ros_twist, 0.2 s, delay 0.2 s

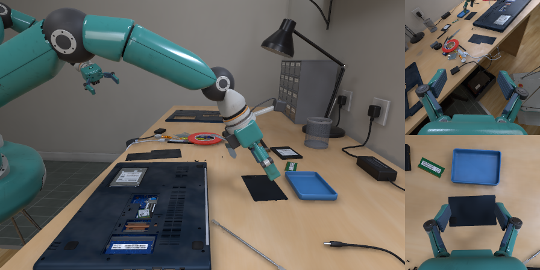R 609 -616 54, 43 -31 -85, -59 -81 0, 85. L 497 90 197, 18 -87 -46, -95 -2 -32, 96. Camera 140 -926 300, 62 73 -29, 76 -65 0

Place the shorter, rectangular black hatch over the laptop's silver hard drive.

right_twist: {linear: {x: 0.002, y: 0.002, z: -0.046}, angular: {x: 0.00, y: 0.00, z: 0.00}}
right_gripper: {position: 0.085}
left_twist: {linear: {x: 0.000, y: 0.000, z: 0.000}, angular: {x: 0.00, y: 0.00, z: 0.00}}
left_gripper: {position: 0.096}
